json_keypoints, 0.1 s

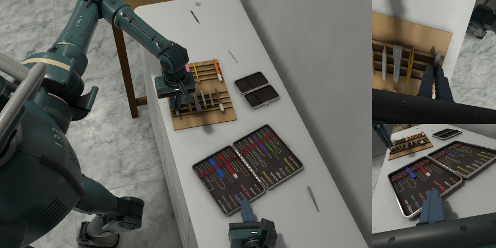R 536 100 818, -19 90 -39, 98 21 1, 0. L 295 388 833, 0 1 -100, -93 -37 0, 7. Base. Camera 422 -244 1747, -8 52 -85, 99 16 1
{"right": {"points": [558.7, -8.5, 864.8, 526.3, 97.4, 817.6, 545.9, 101.6, 817.8]}, "left": {"points": [294.9, 387.2, 953.4, 282.7, 383.2, 833.3, 307.5, 393.1, 833.4]}, "base": [0.0, 0.0, 0.000]}

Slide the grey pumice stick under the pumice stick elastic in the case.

{"right": {"points": [558.2, -8.2, 860.6, 525.5, 97.0, 812.0, 545.3, 101.2, 812.1]}, "left": {"points": [319.4, 361.5, 967.3, 312.1, 355.5, 847.3, 330.3, 363.7, 847.4]}, "base": [-0.1, 0.0, 0.000]}
